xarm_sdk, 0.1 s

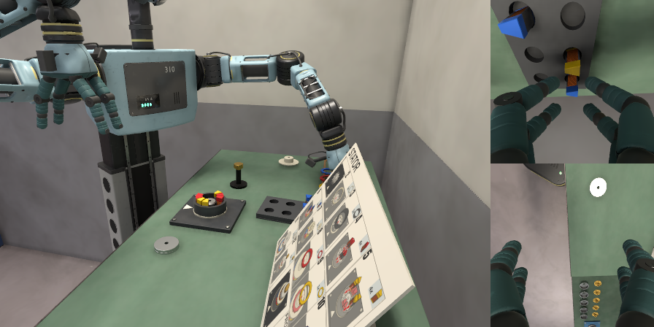R 341 -304 321, 0 0 -100, 88 47 0, 112, tips 19 -66 131, 19 66 131, -19 66 131, -19 -66 131. L 622 257 82, 37 17 -91, -42 91 0, 27, tips 19 22 131, 19 -22 131, -19 -22 131, -19 22 131. Base. Camera 948 -501 451, -65 68 -35, 72 69 0
right.set_servo_cartesian([341.3, -303.9, 320.8, 180.0, 0.0, 118.1])
right.set_gripper_position(850)
right.move_thumb(18.6, -65.9, 131.1)
right.move_index(18.6, 65.8, 131.2)
right.move_middle(-18.6, 65.8, 131.2)
right.move_ring(-18.6, -65.8, 131.2)
left.set_servo_cartesian([621.9, 257.3, 82.4, 179.9, 23.8, -154.9])
left.set_gripper_position(209)
left.move_thumb(19.0, 21.9, 130.6)
left.move_index(18.6, -21.8, 131.1)
left.move_middle(-18.6, -21.8, 130.6)
left.move_ring(-18.6, 21.8, 130.9)
base.move(0.0, 0.0, 0.0)

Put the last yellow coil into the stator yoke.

right.set_servo_cartesian([341.4, -304.2, 320.6, 180.0, 0.0, 118.1])
right.move_thumb(18.6, -65.8, 131.2)
right.move_index(18.6, 65.7, 131.2)
right.move_middle(-18.6, 65.7, 131.2)
right.move_ring(-18.6, -65.7, 131.2)
left.set_servo_cartesian([621.6, 256.8, 65.8, 179.9, 23.8, -154.9])
left.set_gripper_position(207)
left.move_index(18.6, -21.9, 131.1)
left.move_middle(-18.6, -21.3, 130.5)
left.move_ring(-18.6, 21.9, 130.8)
base.move(0.1, 0.0, 0.0)
